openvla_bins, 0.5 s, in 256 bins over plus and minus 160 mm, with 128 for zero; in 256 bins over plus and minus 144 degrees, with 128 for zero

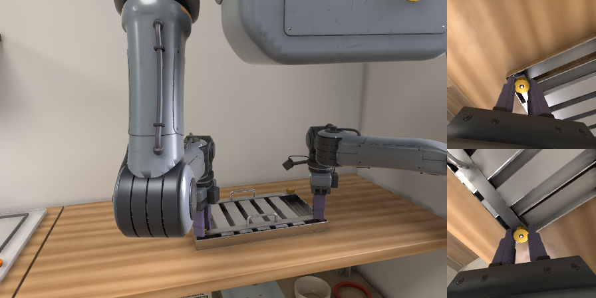R 265 175 907, 3 97 25, 21 -26 94, 26. L -55 203 835, 3 97 26, 39 -25 89, 26. Base. Camera 458, -3 -97 -26

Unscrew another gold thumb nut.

128 127 129 127 77 115 41 128 128 129 127 77 114 42 128 128 128
